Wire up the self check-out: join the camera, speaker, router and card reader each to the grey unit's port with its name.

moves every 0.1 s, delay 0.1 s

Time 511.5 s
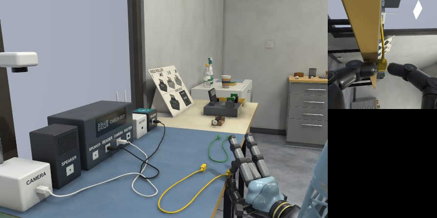C512 R550589447454489588510401492017t500479657i530625657m500519660r470625657e564503322

R498498502495500495500
hold
hold
hold
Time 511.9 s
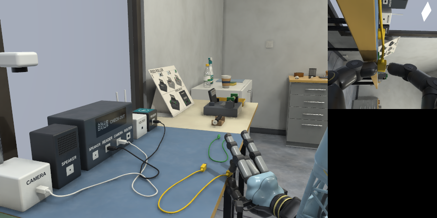C512 R550589447453496588504400497016t500480658i530625657m500519660r470625657e563498321

R498499501t500503500m500497500
Rt500505500m500495500
R499499501m500495500
Rt500504500m500495500
Rt500499500m500498499
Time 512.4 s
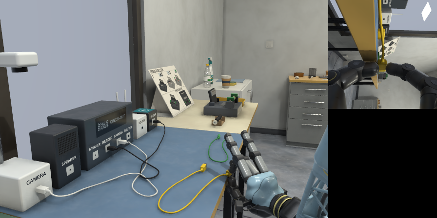C512 R550589447453496588504400497010t500483658i530625657m500516660r470625657e563498321

Rt500502498i500498502m500493496r500497502
Rt500504496i500494505m500489493r500493506
R499500500t500506496i500491508m500488493r500492506
Ri500492507r500492506
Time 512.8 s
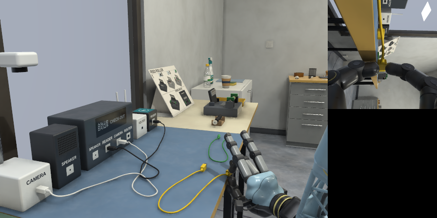C512 R550589447454496588504400497010t500482657i530621660m500515660r470620661e563498321

Rt500507497i500492506r500492506
Ri500492506r500492505
Ri500494504m500488493r500492505
Rr500492505
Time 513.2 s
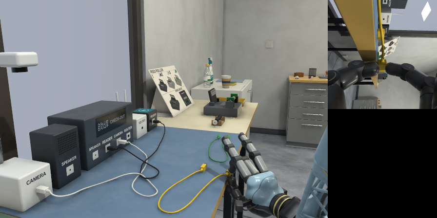C512 R550589447454496588504400497010t500482658i530610669m500515660r470612667e563498321

Rr500492505
Ri500497502r500492505
Ri500496503r500491504
hold
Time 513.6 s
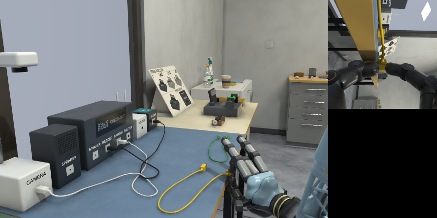C512 R550589447454496588504400497010t500482658i530607671m500515660r470601673e563498321

Ri500499500r500495502
Ri500502498
Rt500508496i500504497m500485492r500500501
Rt500513493i500507495m500477486r500502499
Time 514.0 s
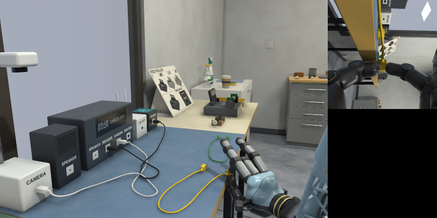C512 R550589447454496588504400497010t500482658i530602674m500515660r470595676e563498321

Rt500515491i500507495m500474483r500501500
Rt500516491i500506496
Rt500517490r500499500
hold
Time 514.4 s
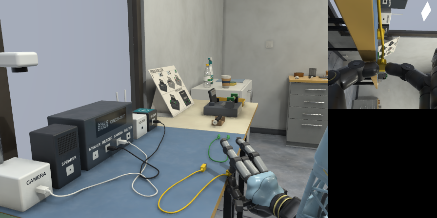C512 R550589447453496588504400497009t500482658i530603673m500515660r470597676e563498321

Ri500505497r500498500
hold
hold
hold
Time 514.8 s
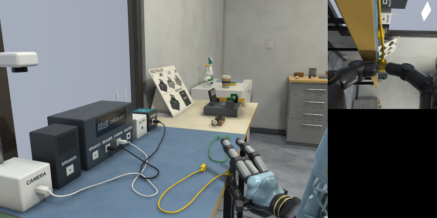C512 R550589447453496588504400497009t500483658i530607671m500515660r470594676e563498321

R500500500
R501499500
R502498500
R502496500t500514491i500499500m500478486r500499501
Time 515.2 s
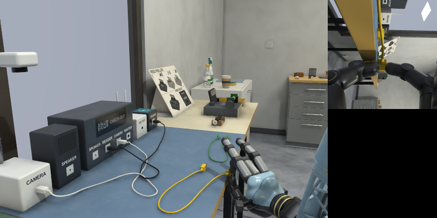C512 R550589447453496588504400497009t500482659i530608670m500515660r470594676e563498321

R502494499t500510493i500497501m500483490r500496502
R502492499t500508495i500499501m500487493r500497502
R502490500i500495503r500499501
R501487500r500502500
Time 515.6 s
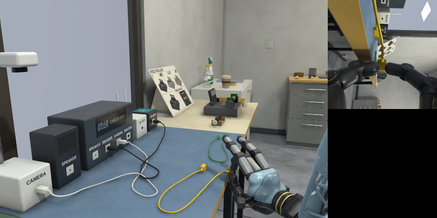C512 R551585446453496588504400497009t500482659i530606672m500514660r470592678e564495320

R500486500i500498501r500502499
R500488500i500499500
R500491500
hold
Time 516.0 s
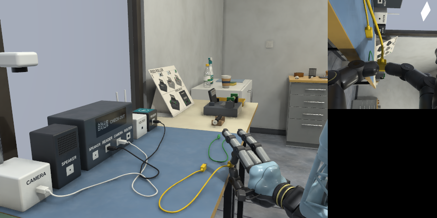C512 R551581446453496588504400497009t500482659i530602674m500514660r470593677e564491319

Ri500497501
hold
Ri500496502r500501500
Ri500496502
Ri500515491r500514493
Ri500515491r500515492
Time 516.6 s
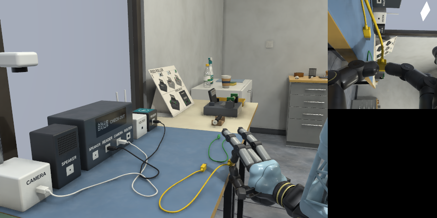C512 R551580446454496588504400497009t500482659i530597676m500514660r470595676e564490319

Ri500515491r500515491
Ri500514490r500515490
Ri500514489r500514490
Ri500512490r500514489
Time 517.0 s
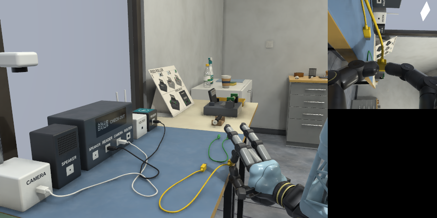C512 R551580446454496588504400497009t500482659i530617663m500514660r470615665e564490319

hold
hold
hold
hold
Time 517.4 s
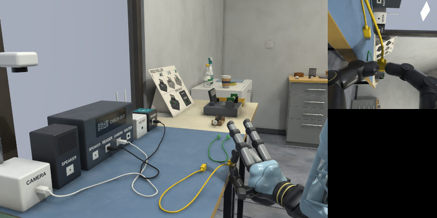C512 R551580446454496588504400497009t500482659i530626655m500514660r470626656e564490319

R500497501498500498500
R500495501496499496500
R499492502494499493500
R498490503492499491500
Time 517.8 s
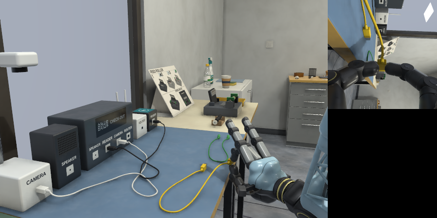C512 R551579447453502588499400502009t500482659i530626655m500514660r470626656e563485319

R497488504491498489500
R497487505490498488500
R497488505491498487500
R496488506491497487500
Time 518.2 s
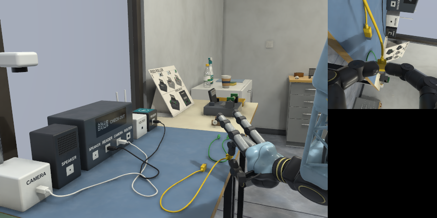C512 R549574448453521585482403514009t500482659i530626655m500514660r470626656e560468322

R496489507491497488500
R496490506491497488500
R496491507492496488500
R496491508493495487500
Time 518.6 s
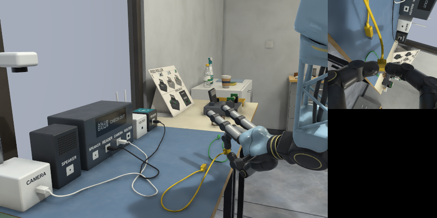C512 R548571451454539580464410523009t500482659i530626655m500514660r470626656e556452330

R495490509493495487500
R493491509493495487500
R493491510492495487500e494457533
R493492511492494487500
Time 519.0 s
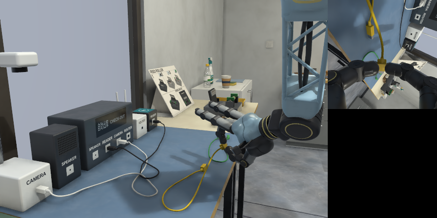C512 R545568454457554572447420528009t500482659i530626655m500514660r470626656e553435342

R492492511492494487500
R491493512493493488500
R490492513493493488500
R491493514493492488500
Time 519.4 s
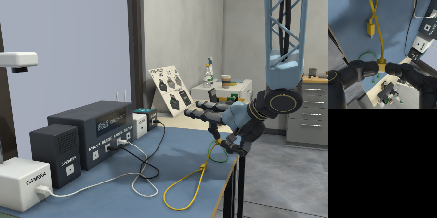C512 R543565458461566564433432529009t500482659i530626655m500514660r470626656e552423353

R490494515494492488500
R491496515494492488500
R490497515495492488500
R489498516496491489500
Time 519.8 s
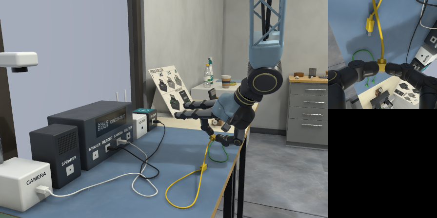C512 R538564464468578553417449525009t500482659i530626655m500514660r470626656e553408374

R489499518497490489500
R490500519497489489500
R490499521498489489500
R490499522498488489500
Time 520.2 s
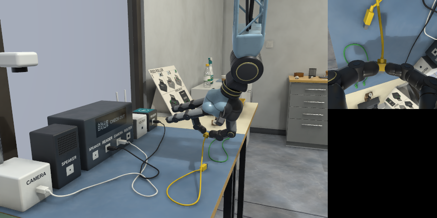C512 R534564472473584546408464513009t500482659i530626655m500514660r470626656e553402387

R488499523499487489500
R488499525499487490500
R488499526500487491500
R488499526500486492500
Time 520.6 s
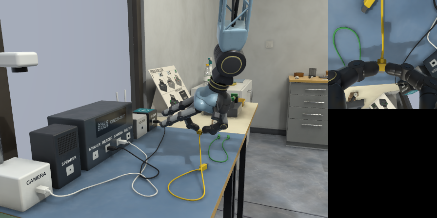C512 R530564480477588542403476498009t500482659i530626655m500514660r470626656e554400398

R488499527500486492500
R489499527500487493500
R489499526500487495500
R489500525500487496500
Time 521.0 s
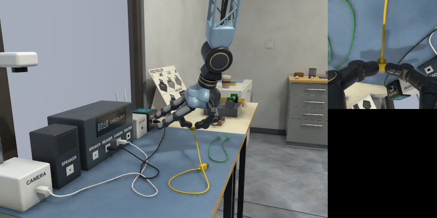C512 R525563492479590538404488476009t500482659i530626655m500514660r470626656e556398416

R488501526500487497500
R488502528500486497500
R489502528500485498500
R489503529500484498500
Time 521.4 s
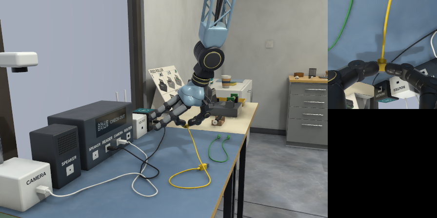C512 R519564503477591534410493458009t500482659i530626655m500514660r470626656e559398433

R488504529501484499500
R488506529501484499500
R488507528501484499500
R488506528501485499500
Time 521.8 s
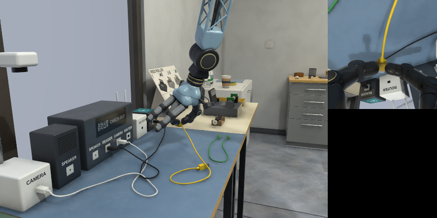C512 R514566514472591530422496438009t500482659i530626655m500514660r470626656e564400451

R488506525501486500500
R489505521500488500500
R489505519500489500500
R490504520500490501500
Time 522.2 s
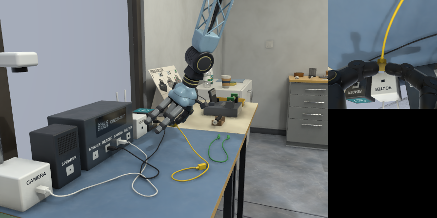C512 R509569524468591526434498425009t500482659i530626655m500514660r470626656e573404469

R489505517500491501500
R489505516500491500500
R486506518500490500500e536524549
R485509522500489501500e533531547
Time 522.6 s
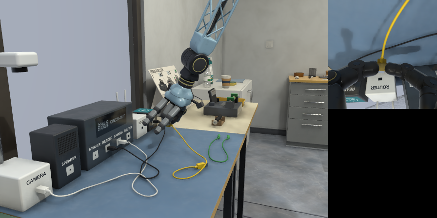C512 R505571531466591522444499417009t500482659i530626655m500514660r470626656e586411489

R481512522499489501500e530537544
R481513522499489501500
R480514521499489501500
R481513520500490501500
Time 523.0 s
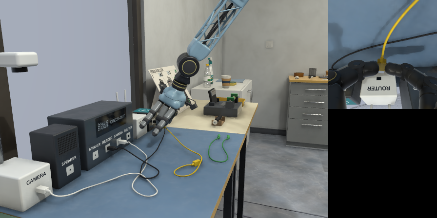C512 R497576539463592515458498409009t500482659i530626655m500514660r470626656e598428506

R483511516500492501500
R488509511500494501500
R493505506
R498502502500499501500
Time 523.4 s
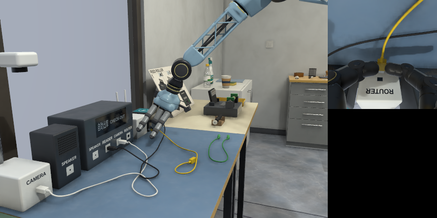C512 R491580544461591511466497406009t500482659i530626655m500514660r470626656e602440513

hold
hold
hold
hold
R500502500
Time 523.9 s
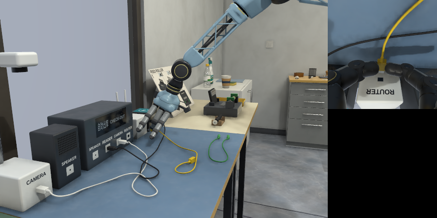C512 R491580544461591511466497406009t500482659i530626655m500514660r470626656e602440513

R500506500
R500510500
R500512500
R500512500
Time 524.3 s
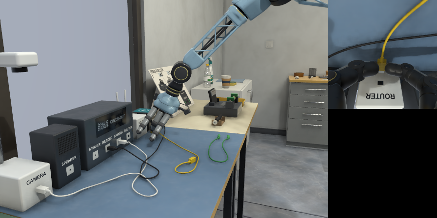C512 R491583544461591511466497406009t500482659i530626655m500514660r470626656e601443513

R500512500
R500509500
R500507500
R500505500
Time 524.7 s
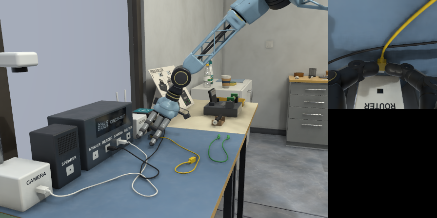C512 R491587544460591511466497406009t500482659i530626655m500514660r470626656e600445513

R500505500
R500505500
hold
hold
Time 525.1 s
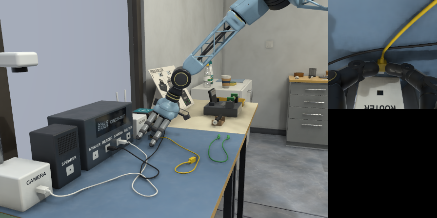C512 R491588544460591512466497406009t500482658i530626655m500514660r470626656e599446513

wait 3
R501501499
R500498500
R499494500
R498490501499500500500
R497489501
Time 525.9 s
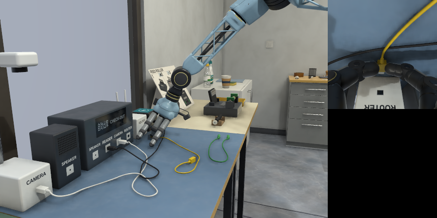C512 R491587544461591511466497406009t500482658i530626655m500514660r470626656e600445513

R496489502499500500500
R494489502499500500500
R493490503
R492492503499500500500
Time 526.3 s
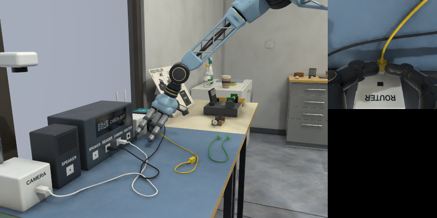C512 R489582545461591510466496406009t500482658i530626655m500514660r470626656e601445514

R491494503
R493496503499500500500
R495497503
R497498501
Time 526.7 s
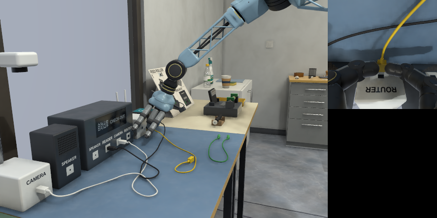C512 R486580546461592509466495406009t500482658i530626655m500514660r470626656e601447514

hold
hold
hold
R500500501
hold
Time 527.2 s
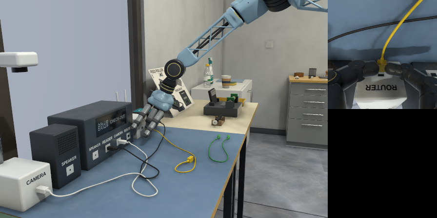C512 R485580547461592509466495406009t500482658i530626655m500514660r470626656e601447514

R499499501500499500500
R498499501500498500500
R498500502
R498500502500499500500
